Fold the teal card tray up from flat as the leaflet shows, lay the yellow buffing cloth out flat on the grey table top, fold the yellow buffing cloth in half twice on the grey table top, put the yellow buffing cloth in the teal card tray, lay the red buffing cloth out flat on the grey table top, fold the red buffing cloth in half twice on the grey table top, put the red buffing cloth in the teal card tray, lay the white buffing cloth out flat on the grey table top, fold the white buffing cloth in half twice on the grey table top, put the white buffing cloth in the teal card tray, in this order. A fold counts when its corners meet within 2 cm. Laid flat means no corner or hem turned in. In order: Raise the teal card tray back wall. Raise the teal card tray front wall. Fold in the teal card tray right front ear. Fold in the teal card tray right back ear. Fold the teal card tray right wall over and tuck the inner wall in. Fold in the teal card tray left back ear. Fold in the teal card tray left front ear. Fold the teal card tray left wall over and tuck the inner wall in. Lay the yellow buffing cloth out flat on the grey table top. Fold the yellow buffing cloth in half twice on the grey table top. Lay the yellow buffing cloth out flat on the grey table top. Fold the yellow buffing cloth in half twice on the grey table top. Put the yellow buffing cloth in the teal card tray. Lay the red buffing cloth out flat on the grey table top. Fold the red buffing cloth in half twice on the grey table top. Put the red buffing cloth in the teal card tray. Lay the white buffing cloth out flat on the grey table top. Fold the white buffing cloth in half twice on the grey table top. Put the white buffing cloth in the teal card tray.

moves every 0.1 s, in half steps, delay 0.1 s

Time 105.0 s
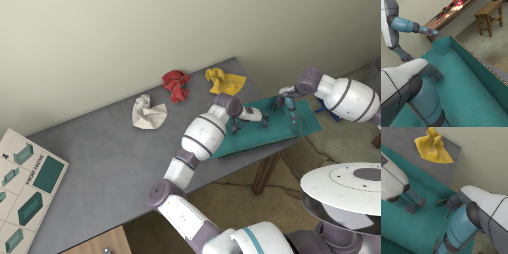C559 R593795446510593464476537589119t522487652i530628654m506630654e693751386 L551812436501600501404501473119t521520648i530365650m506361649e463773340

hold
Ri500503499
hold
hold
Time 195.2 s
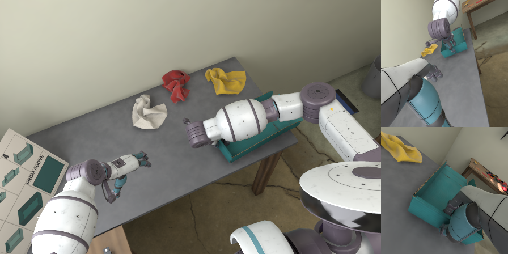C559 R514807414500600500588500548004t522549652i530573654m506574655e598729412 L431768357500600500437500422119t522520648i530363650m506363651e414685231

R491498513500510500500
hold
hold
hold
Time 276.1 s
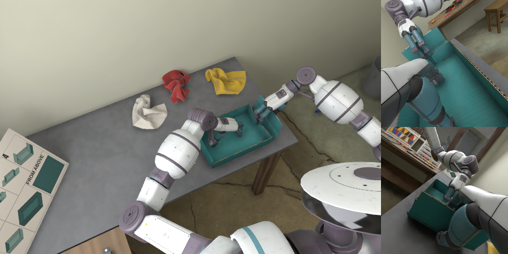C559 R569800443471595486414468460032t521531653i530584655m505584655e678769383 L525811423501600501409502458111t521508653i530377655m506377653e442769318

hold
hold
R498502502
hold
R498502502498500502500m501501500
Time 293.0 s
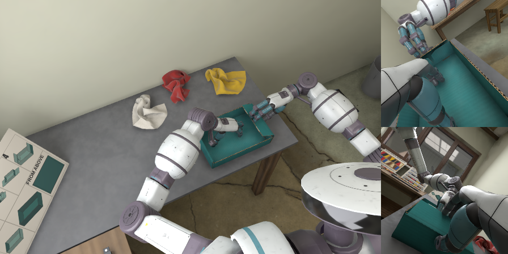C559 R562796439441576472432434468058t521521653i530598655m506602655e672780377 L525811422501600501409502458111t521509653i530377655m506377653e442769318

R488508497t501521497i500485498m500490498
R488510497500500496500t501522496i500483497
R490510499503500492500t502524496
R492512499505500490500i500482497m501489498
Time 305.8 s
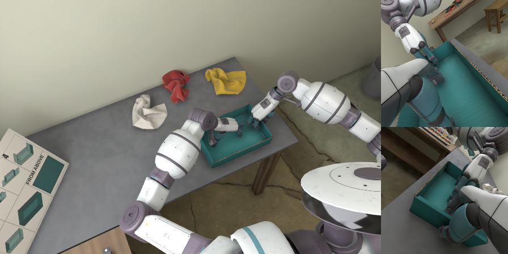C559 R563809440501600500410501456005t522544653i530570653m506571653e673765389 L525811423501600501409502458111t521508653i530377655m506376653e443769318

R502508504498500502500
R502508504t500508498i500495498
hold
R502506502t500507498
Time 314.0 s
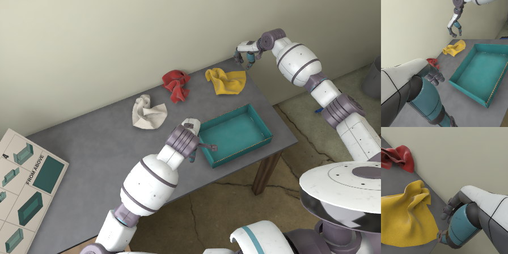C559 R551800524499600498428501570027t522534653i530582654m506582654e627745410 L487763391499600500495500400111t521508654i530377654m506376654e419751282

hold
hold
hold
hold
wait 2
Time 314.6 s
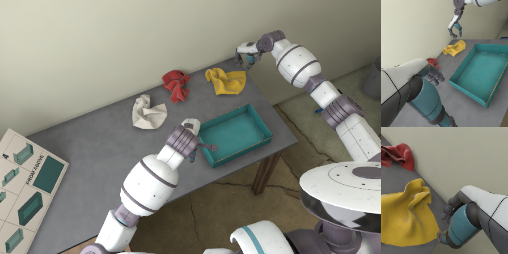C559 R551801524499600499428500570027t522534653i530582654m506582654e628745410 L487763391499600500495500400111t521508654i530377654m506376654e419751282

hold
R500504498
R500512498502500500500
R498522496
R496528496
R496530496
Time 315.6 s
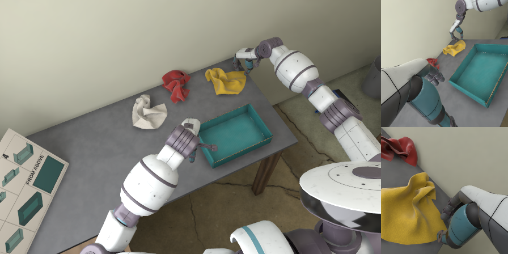C559 R550809523499600500428500570027t522534653i530582654m506582654e626749409 L487763391499600500495500400111t521508654i530377654m506376654e419751282

hold
R500500500500500500500
hold
hold
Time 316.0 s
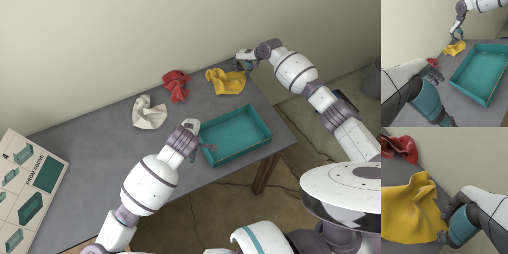C559 R550810523500600500428500570027t522534653i530582654m506582654e626750408 L487763391499600500495500400111t521508654i530377654m506376654e419751282

hold
R500502500
R500506500
R500508500
R500508500
R500506500
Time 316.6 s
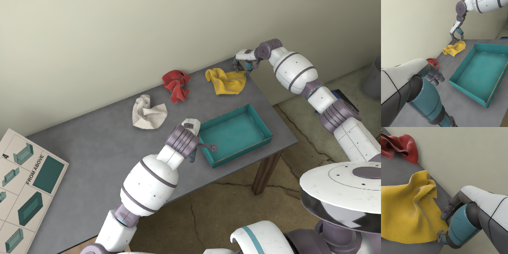C559 R550811523500600500428500570027t522534653i530582654m506582654e626750408 L487763391499600500495500400111t521508654i530377654m506376654e419751282

R500508500t500501500
Rm500501500
Rt500506499i500497500m500499500
Rt501511498i499494499m500497500
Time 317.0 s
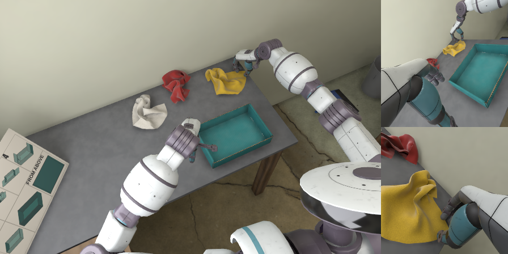C559 R550811523500600500428500570027t522534653i530582654m506582654e626750408 L487763391499600500495500400111t521508654i530377654m506376654e419751282

Rt501515496i499492498m500496499
R500508500t501509498i500495499
Rt500500501i500499500m500499500
Rt499495502i500501501
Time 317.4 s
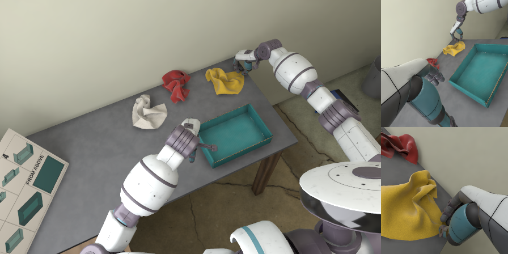C559 R550812523500600501428499570009t523547650i530575653m506578653e626750408 L487763391499600500495500400111t521508654i530377654m506376654e419751282

R500508498 L500500500
Rt499496501i500501501
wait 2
R502510500m500499500
Rt500502500i500499500m500497500
Rt501507498i500496498m500496499
Rt501514496i500491497m500494499
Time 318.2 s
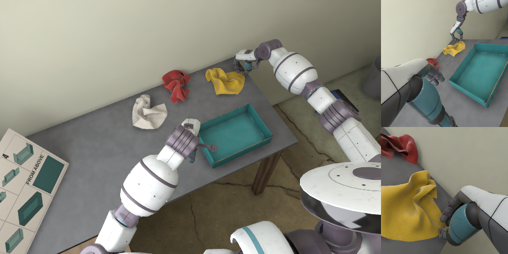C559 R550811523499600501428499570011t522545652i529575654m506576654e626750408 L487763391499600500495500400111t521508654i530377654m506376654e419751282

Rt501516494i500489496m500494498
Rt501514495i500491498
Ri500493498m501497499
R500506498t501508498
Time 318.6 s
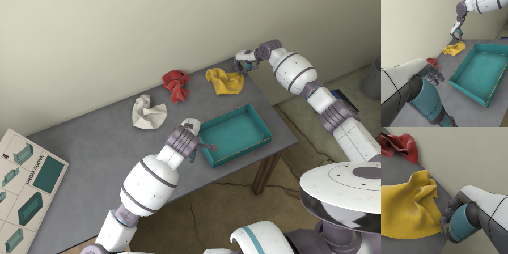C559 R550812523500600501428499570000t522555649i530568652m506570652e625750408 L487763391499600500495500400111t521508654i530377654m506376654e419751282

R500508498t502509497i500493498m500497500
Ri500492498
Rt502511496i500491497m500497500
R500510498t502513495i499490496m500497499
Ri499489496
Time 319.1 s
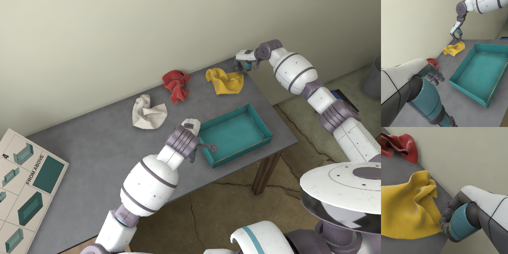C559 R550812523499600501428499570000t522556649i530567652m506567652e626750408 L487763391499600500495500400111t521508654i530377654m506376654e419751282

Rm500497499
Rt502513494
Rt502514495i500489496
hold
Ri500488496
Rt503515494m500498500
hold
Ri500487495m500498499
R500502502500500500500m500498499
R500500500
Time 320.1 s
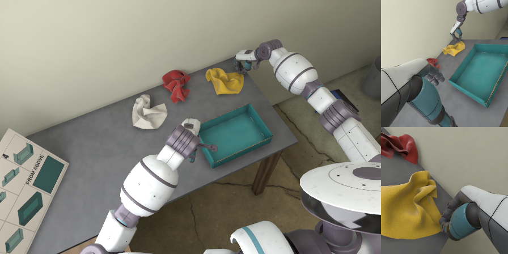C559 R550812523499600501428499570000t521557650i530567653m506564651e626750408 L487763391499600500495500400111t521508654i530377654m506376654e419751282

R498498498498500498500
R498490498t502515494
R498478500
R500472500500498500500m500498500
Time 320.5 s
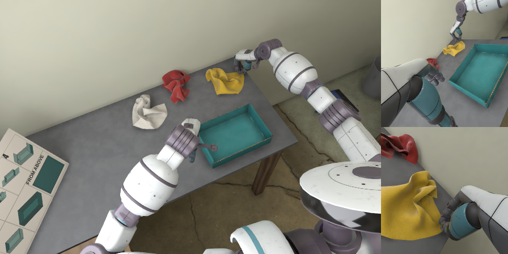C559 R550811523500600500428500570000t522557650i531567653m506563651e626750408 L487763391499600500495500400111t521508654i530377654m506376654e419751282

R500468500498498500500t502515493i498486494
R500502500500500500500t503516493
Rt503516493
hold
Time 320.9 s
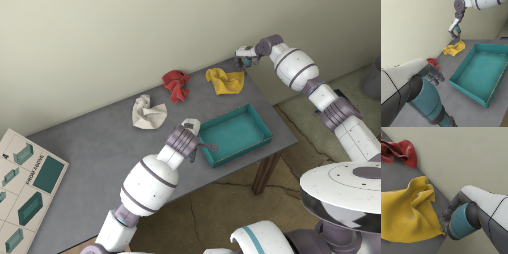C559 R550806523500600500428500569000t521557650i529567653m506563652e626748409 L487763391499600500495500400111t521508654i530377654m506376654e419751282

Rt503516493
hold
hold
R498498498t503512495i500488496m500499500
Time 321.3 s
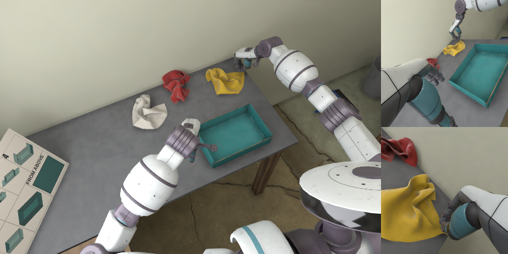C559 R550808523500600500428500569000t521557650i529568653m506563652e626749409 L487763391499600500495500400111t521508654i530377654m506376654e419751282

R496496496500502500500t502502499i501494498m500503501
R495494493502504502500t501489502i501503500m500509502
R493492491502504502500t500489503i500503501m500506502
R493490489502504502500t500490502i500505501m500506501
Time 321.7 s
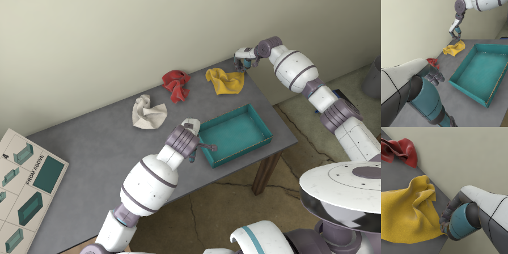C559 R549807522499600501429499571000t521551651i530569654m506569653e628750408 L487763391499600500495500400111t521508654i530377654m506376654e419751282

R493488489502504502500i500502501m500502501
R491494489502504502500t500494500i500504500m500505500
R489500489t500499500i500501500m500501500
R491506489t500497500i500504500m500504500
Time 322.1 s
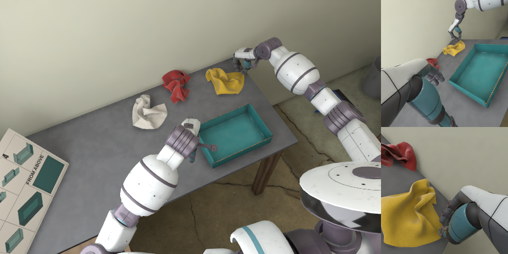C559 R547805520498600502431497572009t521543653i530573655m506572654e631752407 L487763391499600500495500400111t521508654i530377654m506376654e419751282

R491508491t500499500i500501500m500501500
R491512491t500495500i500504500m500505500
R491512493t500493500i500507500m500507500
R494514495t500490500i500510500m500510500
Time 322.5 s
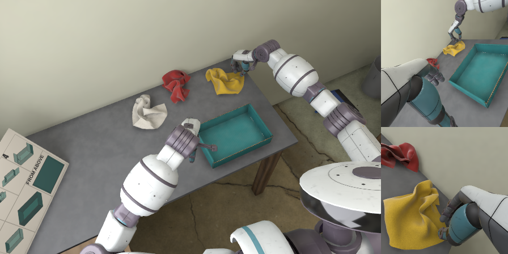C559 R545807518498600502431497573015t521540653i530576655m506576654e631754407 L487763391499600500495500400111t521508654i530377654m506376654e419751282

R498516498t500489500i500511500m500510500
R500516500m500507500
R500510500
R498506500
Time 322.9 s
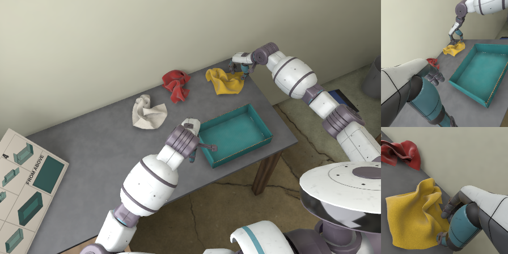C559 R545810517498600502431497573039t521528653i530588655m506588654e630755406 L487763391499600500495500400111t521508654i530377654m506376654e419751282

hold
hold
hold
hold
R500504500
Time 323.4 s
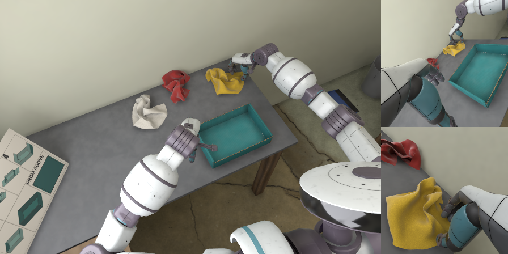C559 R545811517498600502431497573042t521527653i530589655m506589654e630755406 L487763391499600500495500400111t521508654i530377654m506376654e419751282

R500508500
R500510500
R500512500
hold
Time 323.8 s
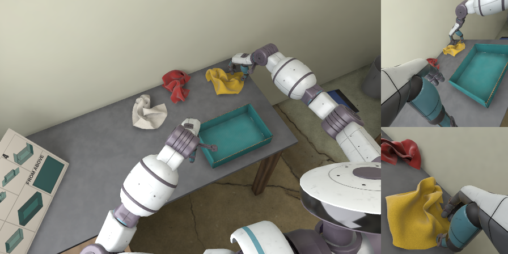C559 R544811517498600502431497572042t521527653i530589655m506589654e629755406 L487763391499600500495500400111t521508654i530377654m506376654e419751282

Rt501500501
hold
hold
R502512500
Rt502499500
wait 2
Rt501501500i500498500m500499500
Rt501503500
Rt501507499i500496499m500498500
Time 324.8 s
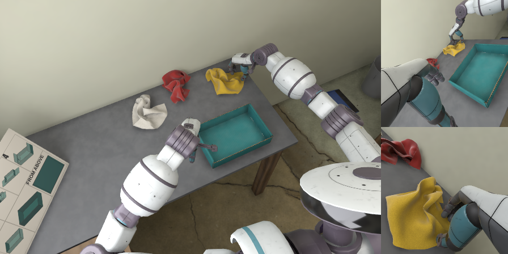C559 R544811517498600502431497572041t521527653i530588655m506588654e629755406 L487763391499600500495500400111t521508654i530377654m506376654e419751282

Rt501510499i500494499m500497500
Rt501510498i500494499m500497499
Rt501511498i500494499m500496499
Rt501506499
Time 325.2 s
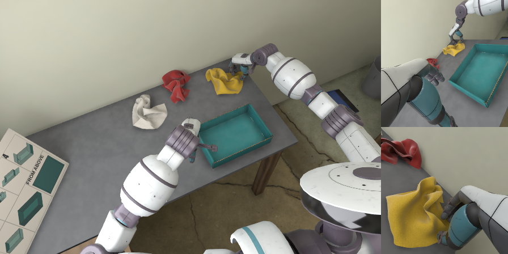C559 R545811517498600502431497572027t521536652i530581653m506585654e629755406 L487763391499600500495500400111t521508654i530377654m506376654e419751282

Rt501506500i500496500m500497500
Rm500498500
R500510500t501506499i500496499m500497500
Rt500503500i500497500m500497500
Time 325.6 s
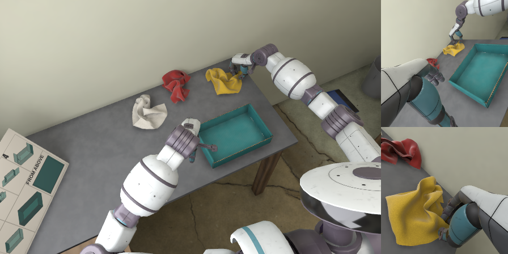C559 R545812517498600502431497572016t522543651i530577653m506582653e629755406 L487763391499600500495500400111t521508654i530377654m506376654e419751282

Rt500503500i500498500m500497500
R502510502t500506498i500496499m500496499
R502512502t501508498i500494498m500495499
Rt501508498i500494498
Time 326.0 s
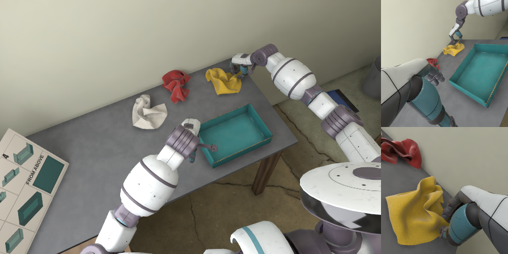C559 R544812517498600502431497572009t522547650i530574653m506578653e629755406 L487763391499600500495500400111t521508654i530377654m506376654e419751282

Rm500497500
R502510498500502500500i500497500
Rt500502500
R502512498t500500501i500498500
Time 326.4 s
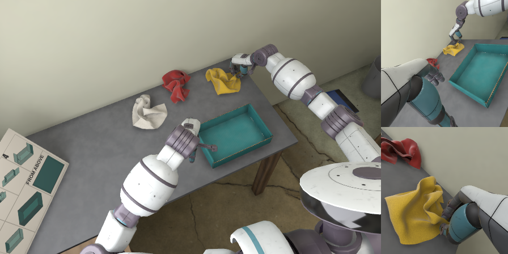C559 R544812518497600503432496573000t523552649i530570652m506574652e629756406 L487763391499600500495500400111t521508654i530377654m506376654e419751282

Rt499499501i500499500m500499501
R502514500i500498500
hold
Rt500503499i500496499m500498500
R502514498t500505499i500495499m500497500
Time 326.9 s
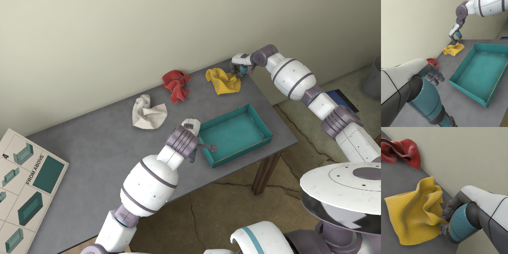C559 R544812518497600503432496573000t523551650i530570653m506572653e629756406 L487763391499600500495500400111t521508654i530377654m506376654e419751282

Rt501510497i499492498m500496499
Rt501513495i499490496m501495498
Rt501516494i499488496m501494498
R502512500i500487495
Rm500495498
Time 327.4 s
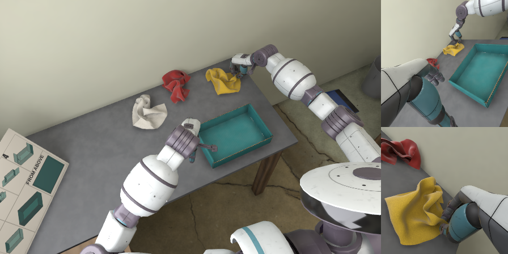C559 R544812517497600503432496573000t522551650i529570653m506570653e629756405 L487763391499600500495500400111t521508654i530377654m506376654e419751282

R502514500t502517494i500486495m500495498
hold
Rt501517493m500494498
R502514500t501518493
hold
Ri499485494
hold
hold
hold
hold
Rt502518493
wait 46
R500502500
R502500500
R502490500
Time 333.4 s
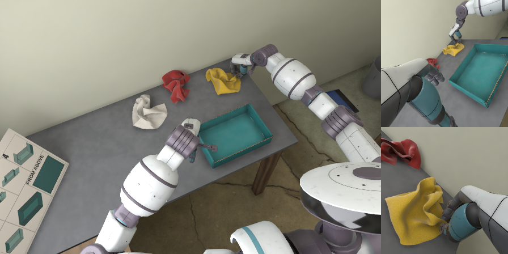C559 R544811517497600503432496573000t522552651i529570654m506569653e629756406 L487763391499600500495500400111t521508654i530377654m506376654e419751282

R502480500m500494497
R500472500500498498500
R498472500
R494468497
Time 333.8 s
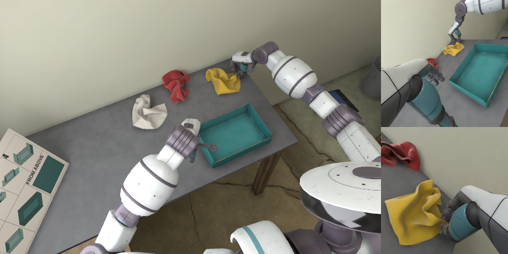C559 R544807517498600503431497572000t522552651i529570654m505569653e630754406 L487763391499600500495500400111t521508654i530377654m506376654e419751282

R492462495
R489450493500502502500
R487442489502502502500
R485438488502502502500
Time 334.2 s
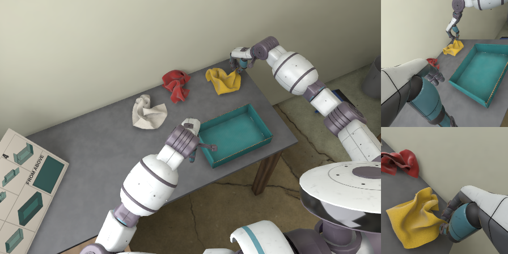C559 R542798516498600503432496573000t522552651i529570654m505569653e631752407 L487763391499600500495500400111t521508654i530377654m506376654e419751282

R485438488502502502500
R483438488502502502500
R483438486502502502500e509480509
R483436486502502502500
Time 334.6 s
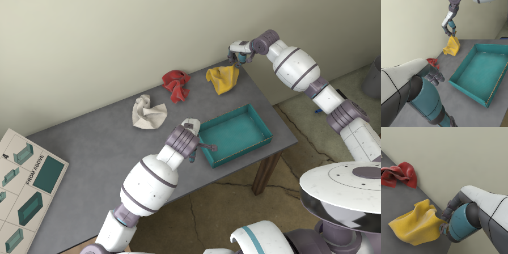C559 R539785514496600505433494574000t522552651i529570654m505569653e633750408 L487763391499600500495500400111t521508654i530377654m506376654e419751282

R486432484502502502500
R488428481504504504500
R492420479507506507500
R495418475507506507500
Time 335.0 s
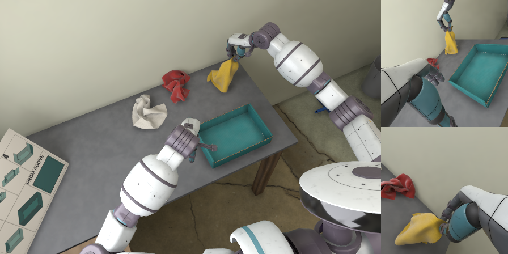C559 R536770510494599508435490575000t522552651i529570654m505569653e635747410 L487763391499600500495500400111t521508654i530377654m506376654e419751282

R497418472507504507500
R495418471509504507500
R497416472509506507500e522484504
R497416472507506507500
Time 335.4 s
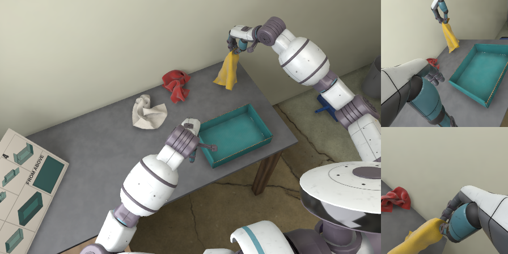C559 R535753505489598515439481577000t522552651i529570654m505569653e640745410 L487763391499600500495500400111t521508654i530377654m506376654e419751282

R499418470507504507500
R502428458507504507500
R510434447508504505500
R512442439508504505500
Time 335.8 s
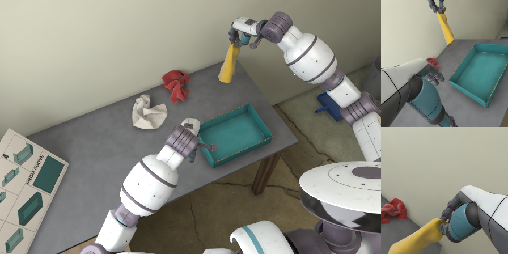C559 R535736497485596522443474578000t522552651i529570654m505569653e644742410 L487763391499600500495500400111t521508654i530377654m506376654e419751282

R515446435506504505500e535496496
R517448433506504505500
R517446431506504505500
R517448431506502505500
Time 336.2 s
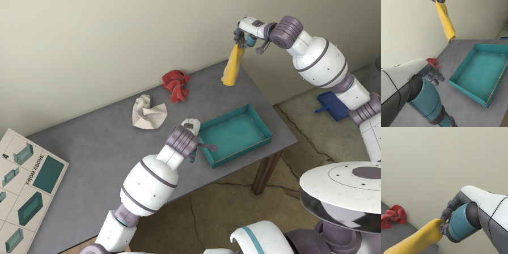C559 R538724484482594528447467578000t522552651i529570654m505569653e651742409 L487763391499600500495500400111t521508654i530377654m506376654e419751282

R515450431506502505500
R519450430506504505500
R521454430506504503500
R516462441504502502500e518488500
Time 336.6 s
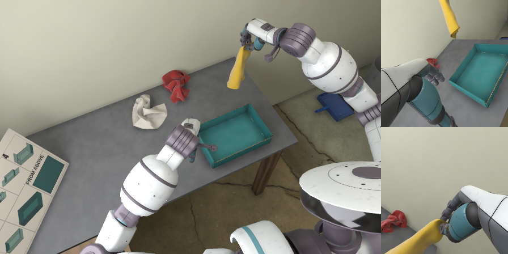C559 R543712467479592534450460577000t522552651i529570654m505569653e657741408 L487763391499600500495500400111t521508654i530377654m506376654e419751282

R510472459502502502500
R504484480
hold
hold
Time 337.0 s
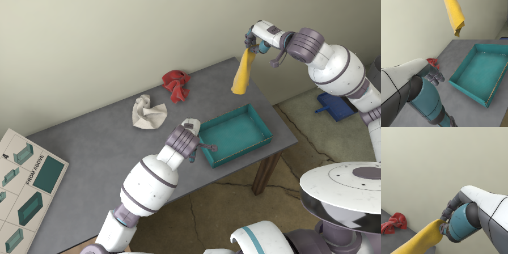C559 R544708461478591535452459577000t522552651i529570654m505569653e659740408 L487763391499600500495500400111t521508654i530377654m506376654e419751282

hold
hold
hold
hold
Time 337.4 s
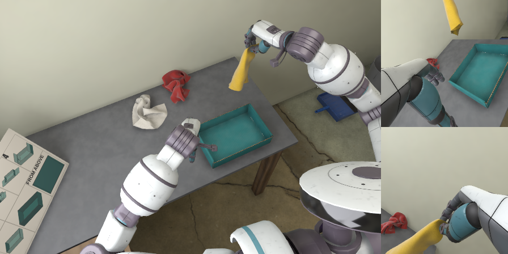C559 R544708462478591535451459577000t522552651i529570654m505569653e658740408 L487763391499600500495500400111t521508654i530377654m506376654e419751282

R500500500
hold
R500500500502500500500
hold
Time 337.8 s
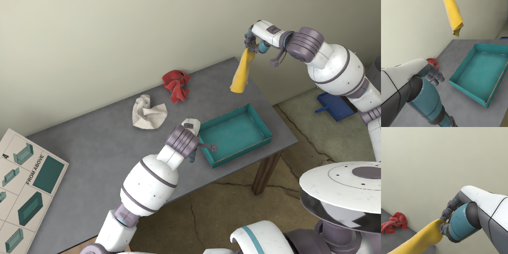C559 R544708462478591535451459577000t522552651i529570654m505569653e659740408 L487763391499600500495500400111t521508654i530377654m506376654e419751282

hold
hold
hold
hold
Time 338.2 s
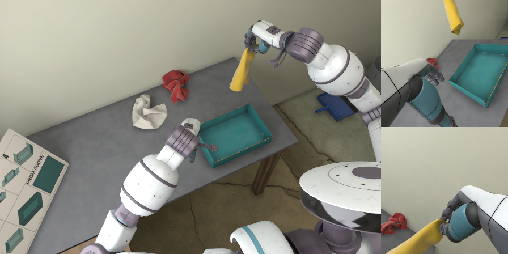C559 R544708462478591536451458577000t522552651i529570654m505569653e659740408 L487763391499600500495500400111t521508654i530377654m506376654e419751282

hold
hold
hold
hold
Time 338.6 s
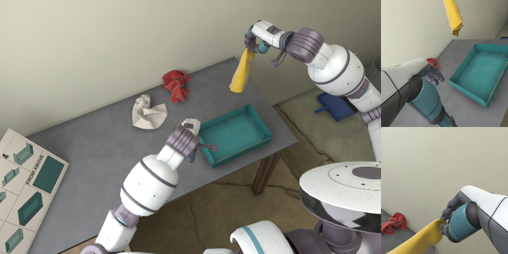C559 R544708462478591536451458577000t522552651i529570654m505569653e659740408 L487763391499600500495500400111t521508654i530377654m506376654e419751282

hold
hold
hold
hold
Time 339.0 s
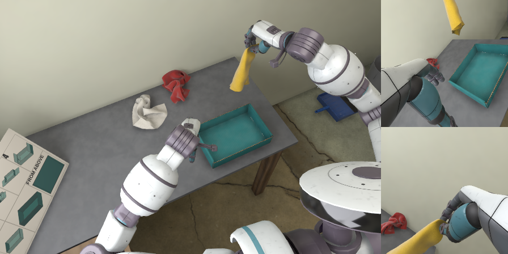C559 R544708462478591536451458577000t522552651i529570654m505569653e659740408 L487763391499600500495500400111t521508654i530377654m506376654e419751282

hold
hold
hold
hold
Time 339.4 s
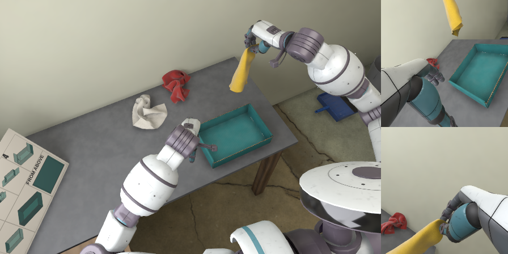C559 R544708462478591536451458577000t522552651i529570654m505569653e659740408 L487763391499600500495500400111t521508654i530377654m506376654e419751282

hold
hold
hold
hold
